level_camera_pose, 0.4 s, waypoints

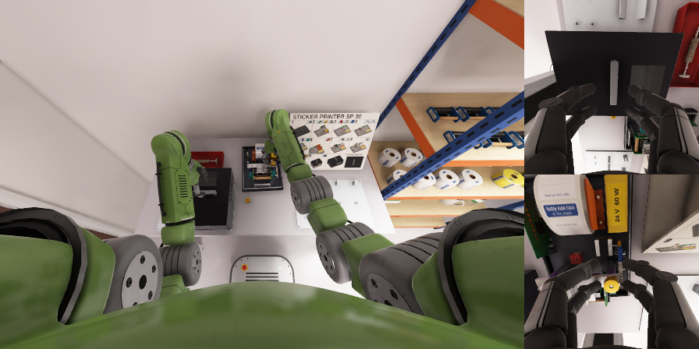R 57 714 495, 0 100 0, 100 0 2, 31, tips 18 -24 147, 18 23 147, -18 24 147, -18 -24 147. L -251 632 308, 0 100 0, 0 0 100, 46, tips 18 31 147, 18 -31 147, -18 -31 146, -18 31 147. Base. Head 0 60. Camera 827, 0 87 50, 100 0 0
R514679374500600500600500502031t500500500i500500500m500500500r500500500 L437658327500600500500500600046t500500500i500500500m500500500r500500500 B500500500 E500500

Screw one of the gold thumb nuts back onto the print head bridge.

R512678373500600500589500545032 Lt500499500i500500499
